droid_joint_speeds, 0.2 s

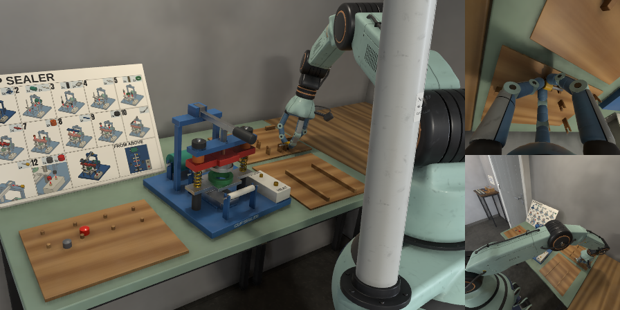R joints 30 64 54 16 63 -125, 560 -288 30, 1 21 -98, 5 98 21, 9, tips 0 -5 145, 14 8 147, -13 8 147. Torso joints 280. Base. Camera -325 650 571, 71 -56 -43, -60 -80 7

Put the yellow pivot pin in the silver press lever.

[0.00, -0.06, 0.02, -0.01, 0.04, 0.01, 1.00, 0.000, 0.000, 0.000, 0.000, 0.000, 0.000, 0.000, 0.000, 0.000, 0.000, 0.000, 0.000, 0.00]
